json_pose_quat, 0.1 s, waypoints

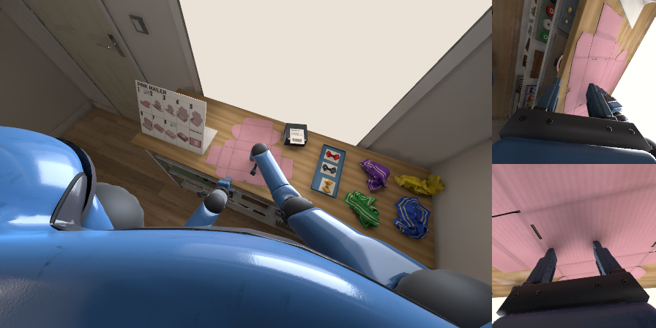R 578 58 19, 35 1 -94, -4 100 0, 70. L 374 172 86, 64 3 -77, 77 3 64, 50. Camera 90 15 883, 46 11 -88, 24 -97 0
{"right": {"position": [0.578, 0.058, 0.019], "rotation": [0.176, -0.019, 0.984, 0.003], "gripper": 0.070}, "left": {"position": [0.374, 0.172, 0.086], "rotation": [0.237, 0.650, 0.679, 0.247], "gripper": 0.050}}

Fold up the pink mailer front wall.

{"right": {"position": [0.567, 0.057, 0.012], "rotation": [0.172, -0.018, 0.985, 0.003]}, "left": {"position": [0.375, 0.172, 0.086], "rotation": [0.236, 0.648, 0.681, 0.245]}}
